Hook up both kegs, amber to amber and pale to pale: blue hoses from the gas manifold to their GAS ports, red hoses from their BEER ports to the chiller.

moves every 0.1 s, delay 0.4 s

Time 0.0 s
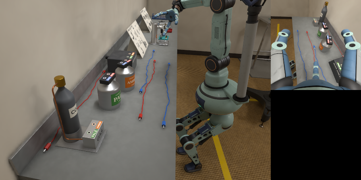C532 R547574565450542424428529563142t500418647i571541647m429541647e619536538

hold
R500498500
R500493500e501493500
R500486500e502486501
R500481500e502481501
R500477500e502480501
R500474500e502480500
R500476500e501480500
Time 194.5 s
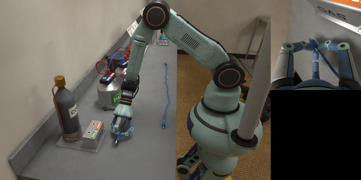C532 R478663410480576438523565572013t500486631i514507633m487507632e519535443

R499496500i485494489m514493489
hold
hold
hold
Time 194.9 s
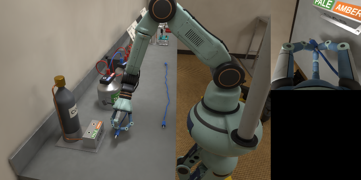C532 R478656410480576438523565572013t500486631i514507633m487507632e523529442

R499494500501499501500
R497488501503498502500
R494486502507496504500
R491487502510494506500
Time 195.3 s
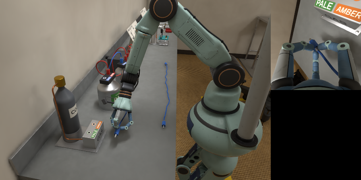C532 R478655410480576438523566572013t500486631i514507633m487507632e524529442

R489488503511493508500
R488489504513492510500
R488490504514492510500i485494488m515493488
R489490503514491509500
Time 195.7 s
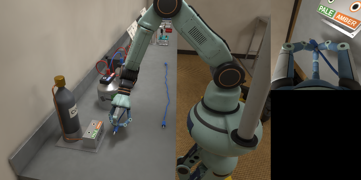C532 R476650411479579442517561577013t500486631i514507633m487507632e527525440

R489491503514491508500
R488491503514491508500
R489492503515491507500t500504498i486495490m513495490
R489492503515490506500t500502500i488496492m512496492
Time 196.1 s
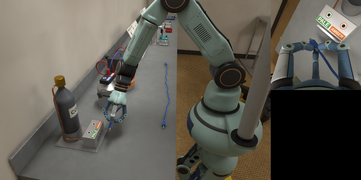C532 R471646413474586455499546589013t500486631i514507633m487507632e532520436

R489492502515490504500t500503499i488496491m512496491
R488492503515490503500
R488493502515489502500
R489493502515489500500
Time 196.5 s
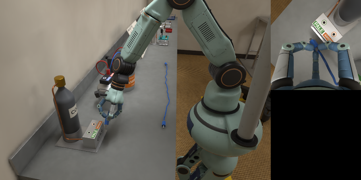C532 R465642415469591472480522595013t500486631i513507633m487507632e536516431

R488493503515489498500
R488494503515489497500
R488495504515489496500
R487495504515490495500t500508495i489493492m512493491
